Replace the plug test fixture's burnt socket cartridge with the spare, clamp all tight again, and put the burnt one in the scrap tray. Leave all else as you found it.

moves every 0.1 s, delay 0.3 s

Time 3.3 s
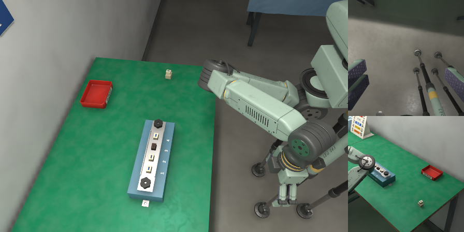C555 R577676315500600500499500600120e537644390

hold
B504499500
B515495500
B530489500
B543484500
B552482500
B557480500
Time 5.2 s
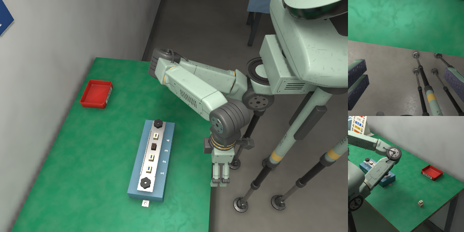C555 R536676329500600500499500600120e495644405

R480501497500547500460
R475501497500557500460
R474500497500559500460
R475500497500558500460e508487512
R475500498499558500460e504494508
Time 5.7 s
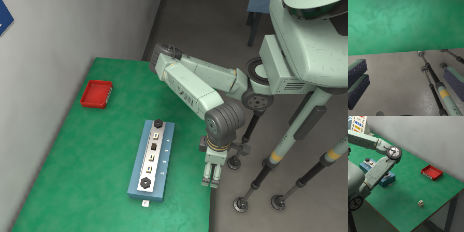C555 R532676328500600500531500595116e497640408

R474501497499559500468e500502504
R475501497500558501500e500500502
R475501496500559501500e499502500
R474501497500559500500e498503499
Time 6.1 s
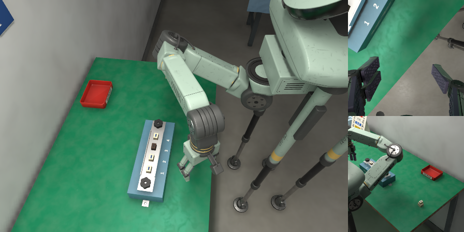C555 R521677327501600500592499539082e500633413

R474501497500559500500e499502499
R474501497500559500500e500501498
R474501496500560501500e501499498
R473501497500560501500e499501497
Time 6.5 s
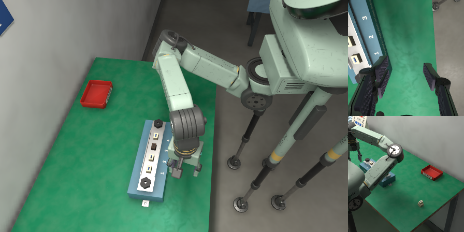C555 R510677326501600500591499458060e500634414

R474501497500558500500e499500496
R474501497500559500500e500498496
R474501497500559500500e499501495
R474500497500560501500e500497495
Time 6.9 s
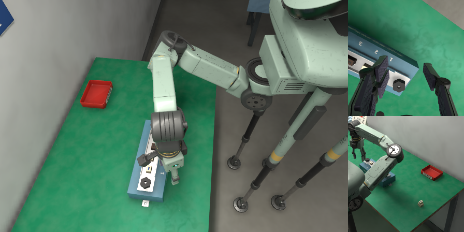C555 R499677324500600500528500404060e500634413

R475501498500558501500e499499494
R476501497500555501500e499501493
R484502498500536500500e498503495
hold
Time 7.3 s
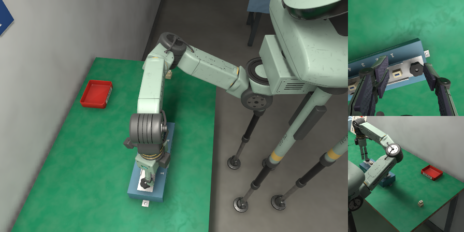C555 R489678323501600500446500416060e499634411

hold
hold
hold
hold
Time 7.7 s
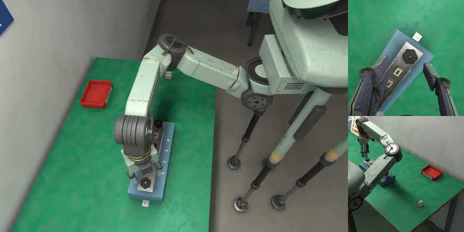C555 R482678322501600500411500454060e499634409

hold
R501500500
hold
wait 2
R496509498500503500500
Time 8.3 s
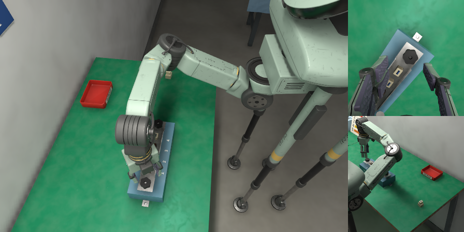C555 R482678322500600500411500454060e499634409

R492519495500506500488
R493525496500505500500
R496525498500502500500
R499520500
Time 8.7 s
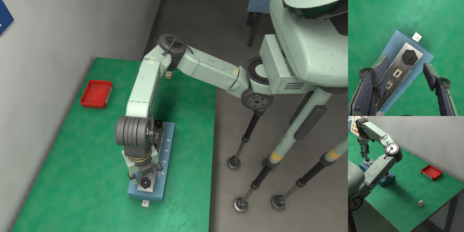C555 R481681322500600500410500456060e499635409

R500516499
R501509500
R501503500
hold
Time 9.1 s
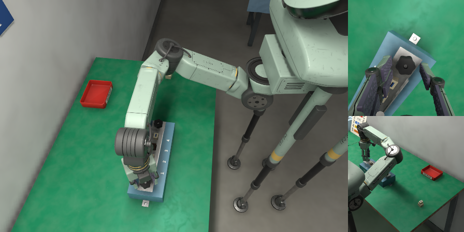C555 R480690321500600500409500459048e497639409

R500499499500500500460
R500500499500500500460
R500500499500500500460
R500500500500500500460
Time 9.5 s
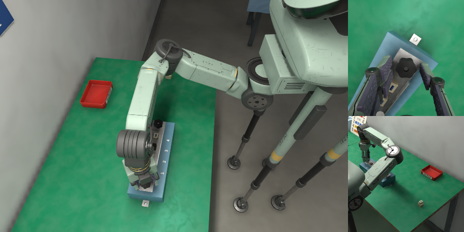C555 R480691321500600500409500459048e497640409

hold
hold
hold
hold
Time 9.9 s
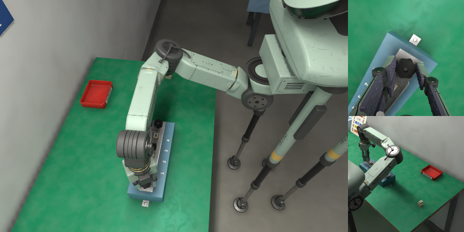C555 R480691320500600500409500459033e497640409

hold
hold
R500500500500475500500
R500500500500451500500
R500500500500439500500
